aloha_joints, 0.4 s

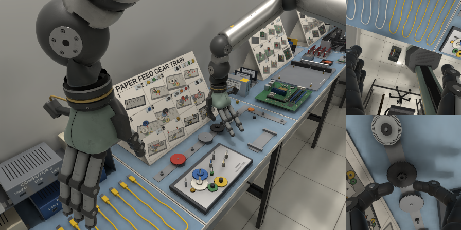R joints 103 41 -126 101 -61 6 -7, 509 -255 840, -4 1 -100, -91 42 4, 28, tips 0 -24 129, 23 102 129, 0 22 131, -23 100 131. L joints -18 145 18 113 -56 42 -125, 474 340 1121, 0 0 -100, 0 -100 0, 126, tips 0 76 145, 23 -74 147, 0 -74 147, -23 -74 147. Torso joints 729. Base. Camera 233 533 1426, 44 -71 -55, -87 -49 -5
[-0.318, 2.530, 0.321, 1.973, -0.971, 0.729, -2.179, 1.00, 0.000, 0.076, 0.145, 0.023, -0.074, 0.147, 0.000, -0.074, 0.147, -0.023, -0.074, 0.147, 1.791, 0.711, -2.204, 1.771, -1.067, 0.104, -0.117, 0.22, 0.000, -0.024, 0.129, 0.023, 0.102, 0.129, 0.000, 0.022, 0.131, -0.023, 0.100, 0.131, 0.729, 0.000, 0.000, 0.000]

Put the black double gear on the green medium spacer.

[-0.318, 2.530, 0.321, 1.973, -0.971, 0.729, -2.179, 1.00, 0.000, 0.076, 0.145, 0.023, -0.074, 0.147, 0.000, -0.074, 0.147, -0.023, -0.074, 0.147, 1.776, 0.710, -2.207, 1.764, -1.057, 0.095, -0.122, 0.22, 0.000, -0.024, 0.128, 0.023, 0.102, 0.129, 0.000, 0.022, 0.131, -0.023, 0.104, 0.128, 0.729, 0.000, 0.000, 0.000]
